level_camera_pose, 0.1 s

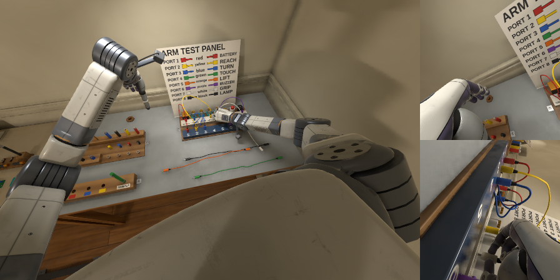R 54 688 643, -13 47 87, -99 -9 -10, 1, tips 17 35 106, 18 57 108, 7 45 64, -10 43 57, -22 41 51. L -255 385 446, 0 100 0, 46 0 -89, 96, tips 15 12 123, 21 -106 124, 4 -106 125, -13 -107 122, -28 -104 102. Base. Camera 741, 0 84 54, 100 0 0
R514672411487547587401491490001t500500500i500500500m500500500r500500500l500500500 L436596361500600500546500411096t500500500i500500500m500500500r500500500l500500500 B500500500

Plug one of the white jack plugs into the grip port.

R514674411487547587401491490000t503523485i505479484m500500499r500500499 L436596362
